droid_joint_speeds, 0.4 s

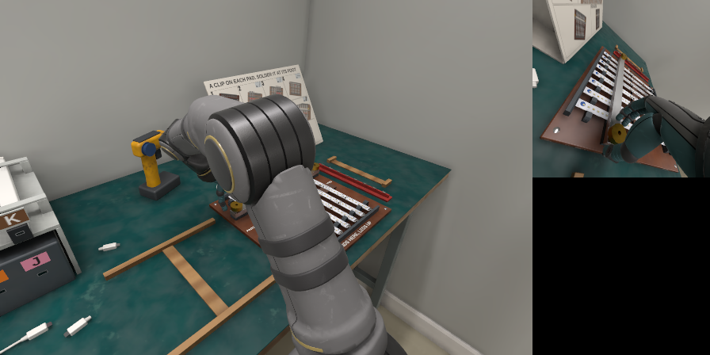R joints -4 27 -16 90 -30 75 114, 465 -163 35, 1 0 -100, -39 -92 0, 43, tips 12 12 104, 19 67 105, 4 68 105. Torso joints 379. Base. Camera 21 172 450, 61 -60 -52, -69 -72 2

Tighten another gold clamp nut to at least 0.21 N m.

[-0.01, -0.05, 0.00, -0.02, 0.00, 0.09, -0.05, 0.41, 0.000, 0.000, 0.000, -0.003, 0.000, 0.000, 0.000, 0.000, 0.000, 0.000, 0.000, 0.000, 0.000]
